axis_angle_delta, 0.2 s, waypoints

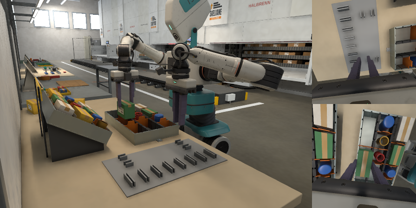R 449 36 986, 0 0 -100, -99 -13 0, 53. L 337 372 987, 0 0 -100, 12 -99 0, 24. Base. Camera 747 1058 1259, -40 -88 -25, -91 41 1

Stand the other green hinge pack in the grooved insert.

right position: 0.0 0.0 -3.0; rotation: 0.04 -0.40 0.92 0.2; gripper: 4.3
left position: 0.1 -0.1 0.0; rotation: 0.26 -0.20 0.94 0.8
base: 0.0 0.0 0.0
